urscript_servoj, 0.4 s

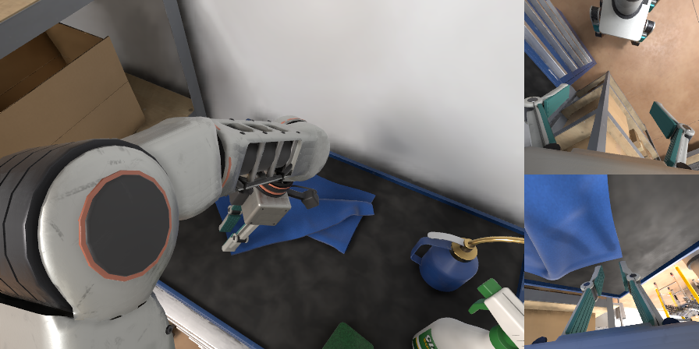R joints 136 4 144 95 25 86 6, 517 -408 43, 2 49 -87, -100 3 0, 32. L joints 123 9 -88 92 -98 117 -134, 419 -18 215, 0 0 -100, 0 100 0, 144. Torso joints 285. Camera 205 -431 659, 58 -10 -81, -24 -97 -5
servoj([2.3760, 0.0775, 2.5052, 1.6579, 0.4393, 1.4974, 0.1001]) # right
rq_move(199) # right
servoj([2.1459, 0.1515, -1.5318, 1.6103, -1.7091, 2.0431, -2.3320]) # left
rq_move(0) # left
set_torso([0.285])

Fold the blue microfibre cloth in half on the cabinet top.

servoj([2.3259, 0.0857, 2.5142, 1.6551, 0.4890, 1.4589, 0.0818]) # right
servoj([2.1448, 0.1492, -1.5339, 1.6056, -1.7093, 2.0433, -2.3352]) # left
